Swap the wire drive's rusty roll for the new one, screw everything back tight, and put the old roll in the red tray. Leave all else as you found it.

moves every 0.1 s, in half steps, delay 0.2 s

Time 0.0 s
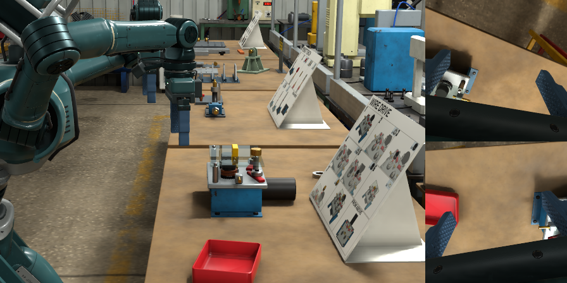C513 R484584615501600499481501598110e430530561 L460578702500600500481500598110e444555768

hold
B501502496
B504506487
B508511474
B512517461
B515522450
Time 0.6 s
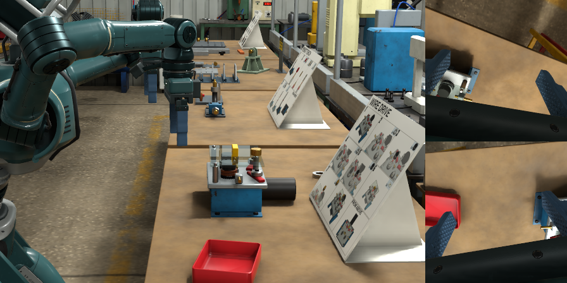C513 R483584614501600499484501599110e429530562 L461578702500600500484500599110e446555768

B517526441
B520529434
B522530429
B523531427
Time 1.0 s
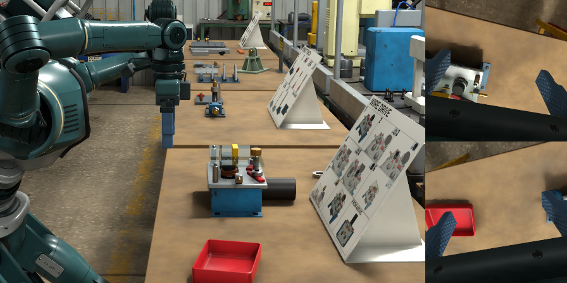C513 R477584609501600499501501600110e417530566 L471578699500600500500500600110e464555767

B522531428
B521530431
B520527436
B518524443
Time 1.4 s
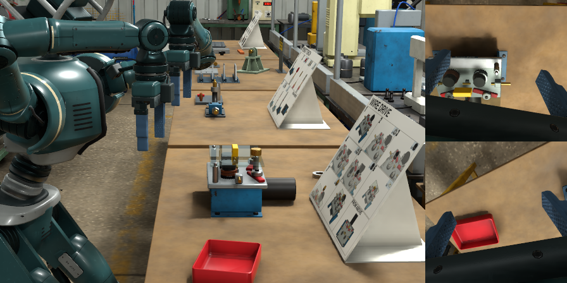C513 R469584603500600499523501597110e400531575 L483578693500600500523500597110e492555760

B515521452
B511516463
B507510476
B503505488
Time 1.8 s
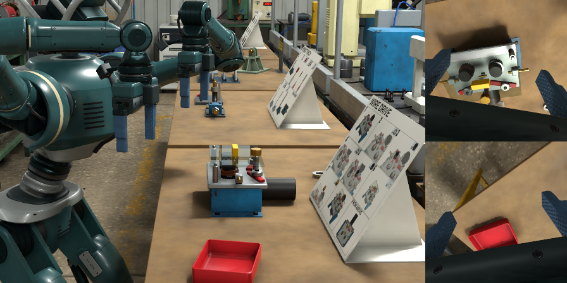C513 R462584600500600499539501592110e389530584 L491578686500600500538500592110e512555750

hold
hold
hold
hold
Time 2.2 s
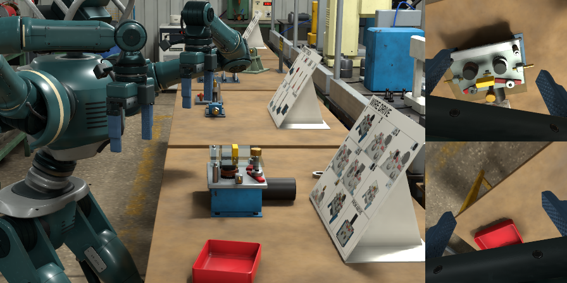C513 R461584600500600499542501591110e386530587 L492578685500600500542500591110e517555747

hold
L522508495500510500460e498492510
L546520486500522500460e496486518
L565528481500532500460e496484518
L576534477500538500460e496482514
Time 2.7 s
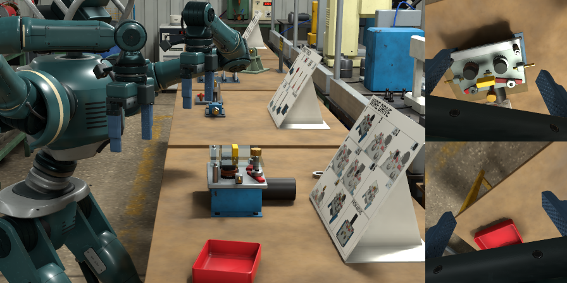C513 R461584600500600499542501591110e386531587 L494579684500600500544500590106e517554748

L581534477500540500460e494478508
L582532480498540499460e496488500
L582530480498538499500e501510487
L577530480498538499500e505522478
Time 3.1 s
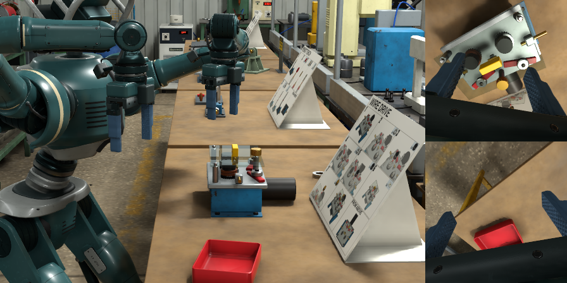C513 R461584600500600499542501591110e386530587 L510586680500600501567500574070e516550751

L562526484501532498500
L544520489501522498500
L523512493498512499500
hold
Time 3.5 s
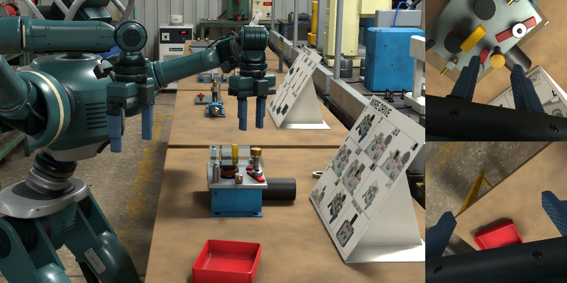C513 R461584600500600499542501591110e386531587 L527592676500600500585500553039e516553747

L500498500
hold
hold
hold
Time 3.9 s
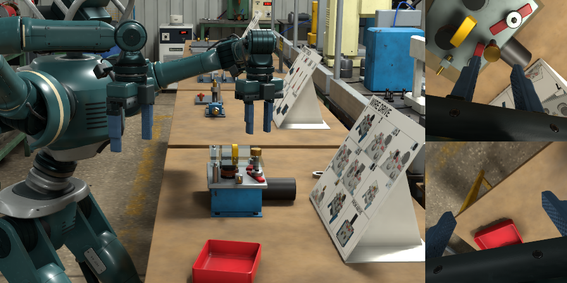C513 R461584600500600499542501591110e386531587 L530594675500600500587500548039e516554746

hold
R499498497501502498500
R499496493503506497500
R496496489505510494500
R494494484506514492500e475508497
R494492480509518491500e470510498
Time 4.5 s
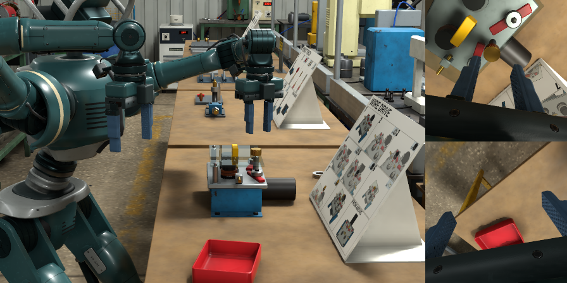C513 R461584599501600500544500590110e385531587 L530594675500600499587500549039e516554746

R493492477512520488500e466518493
R492492474516524485500e460526491
R492492474518526484500e458532492
R493492473521528483500e458540492
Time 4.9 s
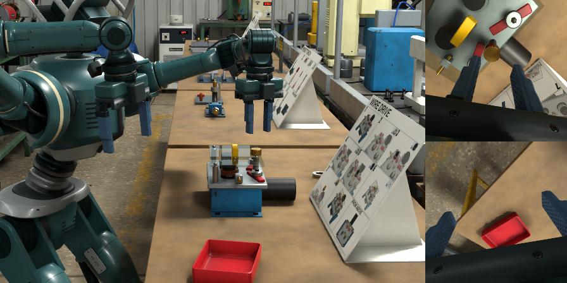C513 R459582595509599506555490583110e379534586 L530594675500600499587500549039e516554746

R494494473524530480500e458546490
R498496475527530479500e461552489
R502498477530528478500e466560487
R507500479533526480500e473566486
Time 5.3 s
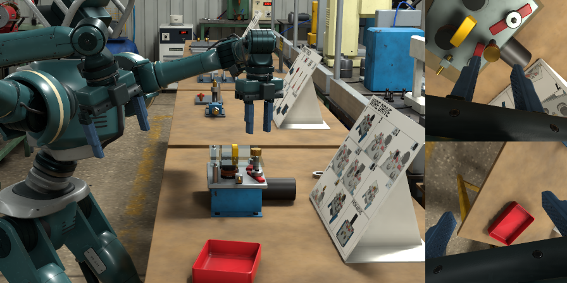C513 R458580589526595519568468566110e369543584 L530594675500600499587500549039e516554746

R514502484538526480500e482570485
R522502490539524480500e491574485
R529500498541518481500e503576484
R539500506543514482500e516576483
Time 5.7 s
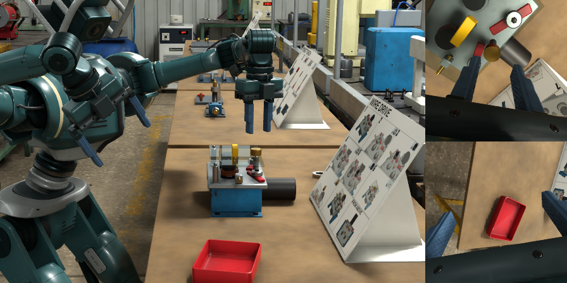C513 R460580584546582534572443539110e363558581 L530594675500600499587500549039e517554746

R548498515544510485500e528574482
R557494524543506487500e544578480
R566486534542502488500e556562483
R574476549543496491500e568552485
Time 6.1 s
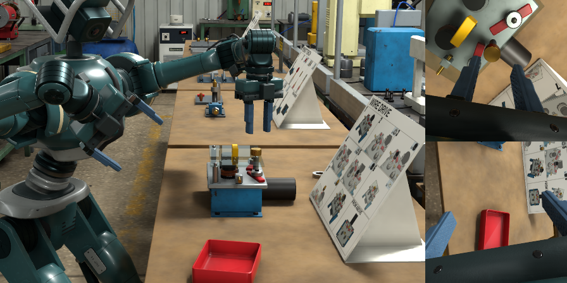C513 R468579585561560552566426508110e367575577 L530593675500600499587500549039e517554746

R575472558538492493500e576538488
R575468567534490498500e583528491
R574468575527486499500e588516494
R571478576510480498500e593504498
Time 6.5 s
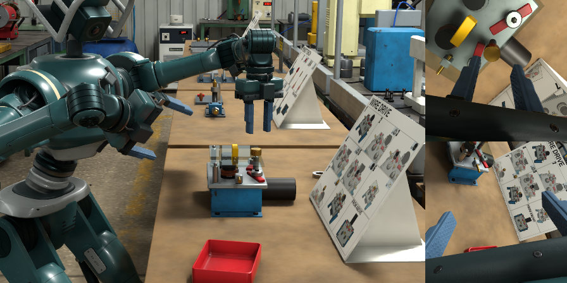C513 R484575595562537569561422486110e382587574 L530593675500600500587500549039e517554746

R565500569488476497500e598490502
R560528558466470493500e597478509
R554552540445464491500e596468515
R549560527434460490500e594458520
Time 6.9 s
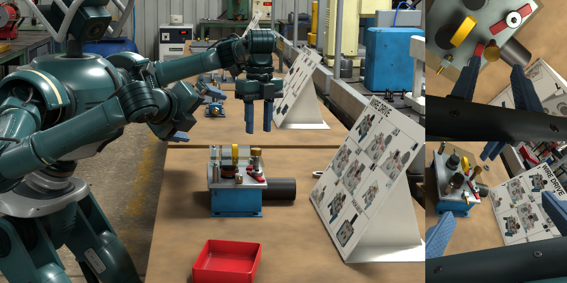C513 R499571612551531580563423489110e403588573 L530594675500600500587500549039e517554746

R541556516433460492500e583452524
R532544506434460495500e576446530 Le501500498
R525532494436462500500e568440533
R518520484439466503500e559440535
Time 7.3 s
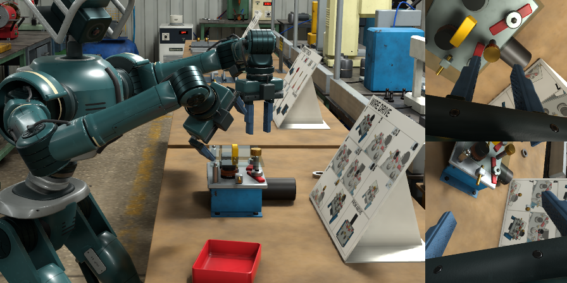C513 R510583619531564571553427543110e424579577 L530594675500600500587500549039e516554746

R513506480444468503500e548442535
R511496476449472506500e541446536
R507486475455478508500e535450535
R503482473459482508500e526456534
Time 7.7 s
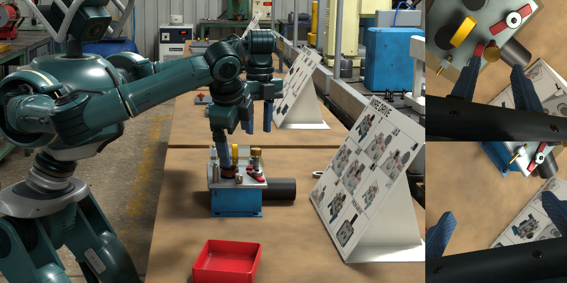C513 R515588616514591540535458583110e437567585 L530594675500600500587500549039e517554746

R500478476466484507500e520460529
R498478479473488507500
R498480484478492505500
R500486489483494503500
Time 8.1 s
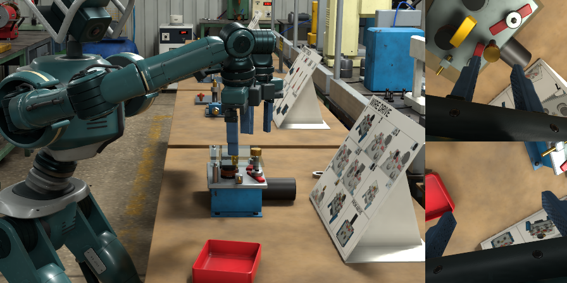C513 R515585611504599512523488597110e443556592 L530594675500600500587500549039e517555746

R501492494490498502500
hold
hold
L495530496
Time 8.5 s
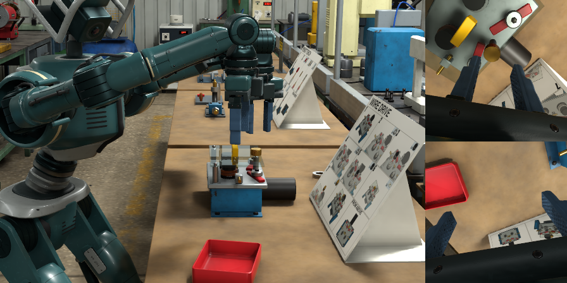C513 R515582608500600499519501598110e445552596 L530594675500600499587500549039e517554746

L493560492
R500500500 L496562494
L499548497
L502526501
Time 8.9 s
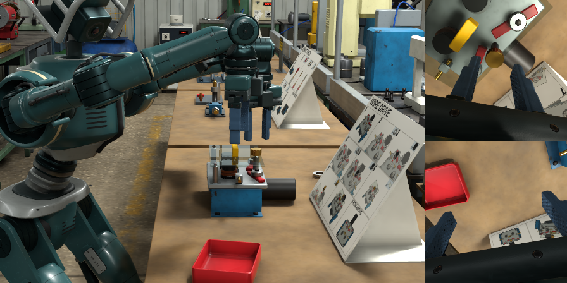C513 R515582608500600499519501598110e445552596 L529600674500600500587500549039e517558746

hold
L500500500
L498500499500500500460
hold
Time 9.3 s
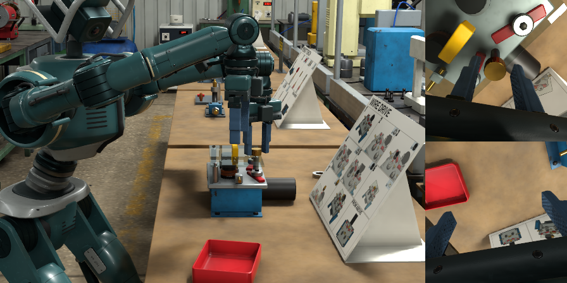C513 R515582608500600499519501598110e445552596 L529607674500600500587500549039e518561747

hold
hold
hold
hold
